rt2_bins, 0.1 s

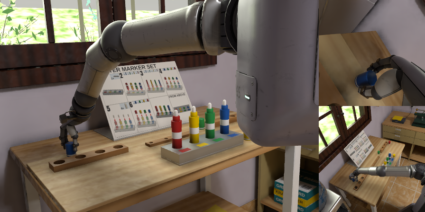R 522 -582 38, 0 0 -100, 74 -67 0, 35, tips 12 16 105, 20 63 105, 5 63 105, -9 34 55. Base. Camera 231 371 365, 0 -98 -21, -100 1 -4

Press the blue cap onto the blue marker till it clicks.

0 128 128 128 128 128 128 171 128 128 128 128 127 128 128 127 128 128 128 128 128 128 128
